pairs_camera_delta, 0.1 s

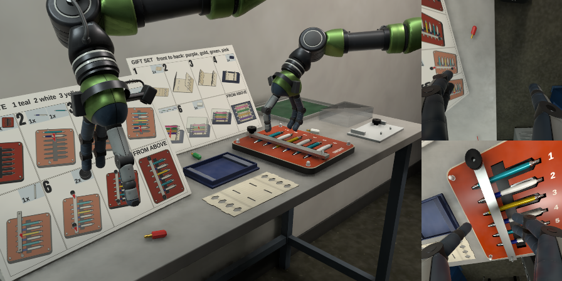R 197 -42 1163, -8 95 30, 87 -8 49, 69, tips 0 -44 145, 12 42 146, -12 43 147. L -149 54 618, 1 94 34, 57 27 -77, 126, tips 0 75 145, 12 -74 147, -12 -74 147. Base. Camera 449, -1 -94 -34

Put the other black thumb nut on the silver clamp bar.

R: position x=-14 y=+16 z=+20 rotation rx=-1.5 ry=+3.2 rz=+4.3 grip=+1 thumb thumb_x=+0 thumb_y=-1 thumb_z=+0 index index_x=+0 index_y=+0 index_z=+0 middle middle_x=+0 middle_y=+0 middle_z=+0 | L: position x=+0 y=+0 z=+0 | base forward=+0 left=+0 turn_left=+0.0
